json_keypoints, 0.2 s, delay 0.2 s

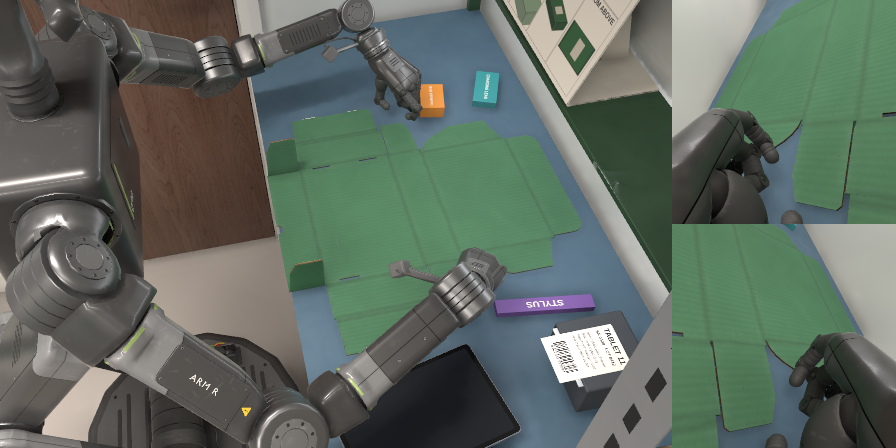R 567 -124 25, 6 10 -99, 59 80 12, 27, tips 16 18 107, 16 77 107, 6 44 74, -10 40 66, -22 39 59. L 566 321 29, 7 -10 -99, -58 80 -12, 28, tips 16 -17 107, 16 -76 108, 6 -44 74, -10 -40 66, -21 -39 59. Base. Camera 262 -725 1036, 9 62 -78, 98 -20 -4
{"right": {"points": [559.6, -135.8, 144.4, 553.4, -143.2, 22.5, 581.4, -105.3, 28.0], "thumb": [15.8, 17.7, 106.6], "index": [16.3, 76.8, 107.2], "middle": [6.0, 43.6, 74.4], "ring": [-9.7, 40.5, 66.1], "little": [-21.6, 39.0, 59.3]}, "left": {"points": [557.6, 333.9, 148.3, 552.0, 340.5, 26.3, 579.7, 302.3, 32.2], "thumb": [15.9, -17.5, 106.7], "index": [16.1, -76.4, 107.7], "middle": [6.3, -43.6, 74.3], "ring": [-10.2, -40.1, 66.2], "little": [-21.1, -39.4, 59.4]}, "base": [0.0, 0.0, 0.000]}

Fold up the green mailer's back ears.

{"right": {"points": [561.1, -135.9, 115.3, 554.8, -143.3, -6.7, 582.4, -104.8, -1.1], "thumb": [15.8, 17.8, 106.6], "index": [16.3, 76.9, 107.3], "middle": [6.0, 43.6, 74.5], "ring": [-9.7, 40.5, 66.2], "little": [-21.3, 38.9, 59.8]}, "left": {"points": [559.1, 332.8, 118.4, 553.9, 340.2, -3.6, 581.0, 301.2, 2.3], "thumb": [15.7, -17.6, 106.7], "index": [15.9, -76.5, 107.7], "middle": [6.3, -43.3, 74.5], "ring": [-10.3, -40.2, 66.3], "little": [-21.5, -39.5, 59.3]}, "base": [0.0, 0.1, 0.000]}
